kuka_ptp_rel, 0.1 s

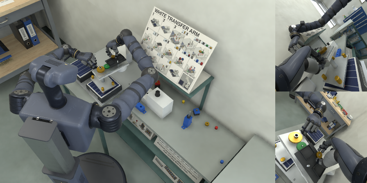R joints 87 26 -77 69 103 -69 -33, 632 -59 986, 0 0 -100, 29 96 0, 24, tips 15 26 125, 24 65 126, 6 67 125, -10 40 66, -21 39 60. L joints 57 32 -54 72 130 -72 -78, 552 51 924, -9 -60 -80, 12 79 -61, 0, tips 12 -38 123, 23 -45 122, 7 -49 125, -10 -41 61, -22 -40 55. Torso joints 639. Base. Camera -496 -497 2101, 61 15 -78, 22 -98 -2

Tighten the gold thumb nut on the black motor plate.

R: PTP_REL {A1 0.01, A2 0.05, A3 -0.01, A4 0.06, A5 0.01, A6 0.02, A7 0.01}
R: GRIP(18.5)
R: SET_thumb({thumb_x 0.0, thumb_y -3.8, thumb_z 0.2})
R: SET_index({index_x 0.0, index_y -3.1, index_z 0.0})
R: SET_middle({middle_x 0.0, middle_y -3.2, middle_z 0.1})
L: PTP_REL {A1 0.00, A2 0.01, A3 -0.01, A4 0.06, A5 -0.02, A6 0.03, A7 0.03}
